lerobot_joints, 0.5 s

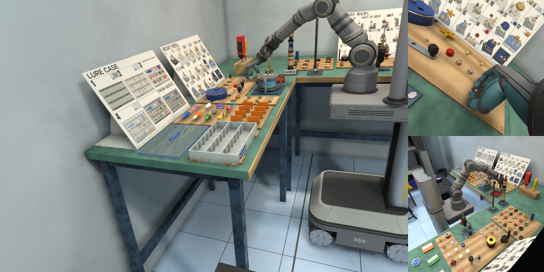R joints 9 31 -11 96 56 30 -56, 579 -80 818, 1 20 -98, 100 0 1, 4, tips 14 26 90, 15 49 91, 5 36 57. Torso joints 428. Base. Camera 167 1428 1223, 40 -82 -42, -91 -39 -11
{"j1.pos": 9.1, "j2.pos": 31.1, "j3.pos": -10.6, "j4.pos": 95.8, "j5.pos": 55.7, "j6.pos": 30.2, "j7.pos": -56.2, "grip.pos": 5, "thumb_x.pos": 14.4, "thumb_y.pos": 25.8, "thumb_z.pos": 90.2, "index_x.pos": 15.3, "index_y.pos": 49.0, "index_z.pos": 91.4, "middle_x.pos": 5.1, "middle_y.pos": 36.4, "middle_z.pos": 57.3, "t1.pos": 427.7, "forward.pos": 0.0, "left.pos": 0.0, "turn_left.pos": 0.0}

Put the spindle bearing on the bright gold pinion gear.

{"j1.pos": -0.1, "j2.pos": 18.4, "j3.pos": -16.6, "j4.pos": 101.2, "j5.pos": 42.7, "j6.pos": 32.8, "j7.pos": -41.2, "grip.pos": 2, "thumb_x.pos": 14.4, "thumb_y.pos": 27.8, "thumb_z.pos": 89.2, "index_x.pos": 15.9, "index_y.pos": 46.5, "index_z.pos": 90.4, "middle_x.pos": 5.0, "middle_y.pos": 36.4, "middle_z.pos": 57.8, "t1.pos": 427.7, "forward.pos": 0.1, "left.pos": -0.2, "turn_left.pos": 0.0}
